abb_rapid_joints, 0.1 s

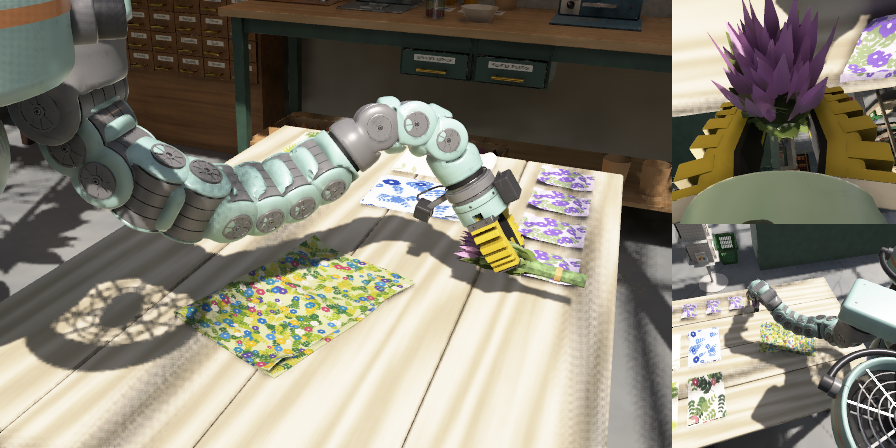R joints 34 20 -24 15 -46 -32 30, 775 -139 76, 43 -39 -82, 69 73 2, 27. Torso joints 469. Camera 232 -797 513, 35 83 -44, 92 -39 2
MoveAbsJ [34.1,20.0,-23.9,15.0,-46.3,-31.8,29.7], vmax, fine, tool0;
g_MoveTo 27.4;
Set_torso [468.9];

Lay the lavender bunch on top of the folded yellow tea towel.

MoveAbsJ [30.9,17.1,-28.1,19.6,-58.9,-33.7,16.4], vmax, fine, tool0;
g_MoveTo 16.9;
Set_torso [468.1];
